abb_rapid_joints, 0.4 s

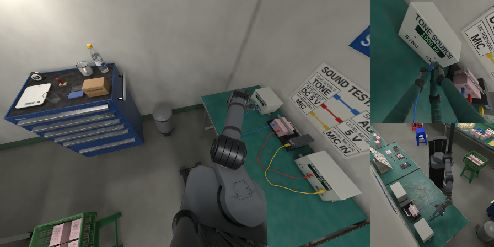R joints -31 37 89 55 95 -52 60, 774 -193 64, 43 -75 -51, 26 -44 86, 13. Torso joints 831. Base. Camera 6 187 850, 51 14 -85, 26 -97 0
MoveAbsJ [-30.7,37.2,88.6,54.8,95.0,-51.9,60.3], vmax, fine, tool0;
g_MoveTo 13.4;
Set_torso [831.1];
Set_base [0.0,0.0,0.0];

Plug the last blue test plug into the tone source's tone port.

MoveAbsJ [-30.3,37.3,88.4,54.9,94.7,-51.5,60.1], vmax, fine, tool0;
g_MoveTo 0.0;
